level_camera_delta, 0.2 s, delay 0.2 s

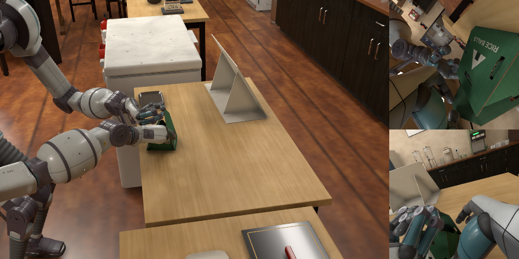R -161 837 1318, 3 67 74, 100 0 -4, 66, tips 21 -1 153, 21 117 154, 9 54 93. L -133 755 1383, 96 -25 -8, 8 0 100, 8, tips 24 -38 133, 26 -76 136, 9 -56 79. Base. Camera 1674, -1 52 85, 100 3 0

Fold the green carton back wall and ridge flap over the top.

R512531533500500500501t500500500i500500500m500500500 L500501500500500500492t501495498i501506497m500500499 B500500500
